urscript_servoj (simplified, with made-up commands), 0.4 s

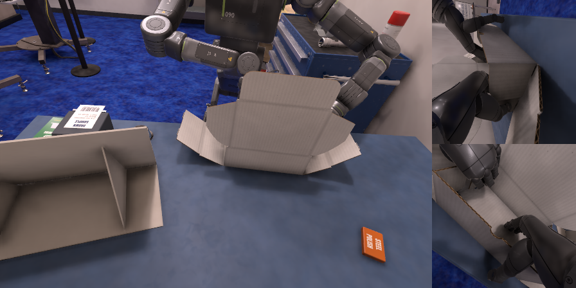R joints 72 4 -94 91 35 -73 75, 440 126 18, -1 0 -100, 94 35 -1, 96, tips 16 -8 123, 21 105 125, 4 106 126, -13 107 122, -28 104 102. L joints 29 65 -44 103 86 -31 -83, 496 291 33, 67 6 -74, -10 100 0, 0, tips 16 -38 124, 21 -51 124, 4 -50 124, -12 -49 122, -28 -49 110. Torso joints 301. Base. Camera 1017 109 503, -72 -11 -69, -23 97 8
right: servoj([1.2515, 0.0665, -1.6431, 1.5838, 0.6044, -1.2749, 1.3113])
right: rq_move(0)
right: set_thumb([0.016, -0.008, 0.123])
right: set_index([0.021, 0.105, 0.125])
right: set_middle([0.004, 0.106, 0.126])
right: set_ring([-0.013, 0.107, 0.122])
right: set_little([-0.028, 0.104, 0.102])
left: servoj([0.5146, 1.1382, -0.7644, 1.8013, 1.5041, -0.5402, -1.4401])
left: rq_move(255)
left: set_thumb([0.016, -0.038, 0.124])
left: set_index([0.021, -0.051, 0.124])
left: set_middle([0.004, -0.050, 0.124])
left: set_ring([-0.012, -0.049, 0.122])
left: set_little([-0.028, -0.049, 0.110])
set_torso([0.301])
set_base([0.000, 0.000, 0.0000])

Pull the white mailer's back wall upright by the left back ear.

right: servoj([1.2373, 0.0565, -1.6450, 1.5352, 0.6732, -1.2731, 1.2758])
right: rq_move(32)
right: set_index([0.021, 0.107, 0.124])
right: set_middle([0.002, 0.090, 0.128])
right: set_little([-0.028, 0.103, 0.103])
left: servoj([0.4969, 1.1050, -0.7741, 1.7464, 1.5258, -0.5257, -1.4953])
left: rq_move(254)
left: set_thumb([0.018, -0.054, 0.118])
left: set_index([0.020, -0.047, 0.123])
left: set_middle([0.004, -0.046, 0.123])
left: set_ring([-0.012, -0.045, 0.120])
left: set_little([-0.027, -0.049, 0.109])
set_torso([0.299])
set_base([0.000, 0.000, -0.0003])
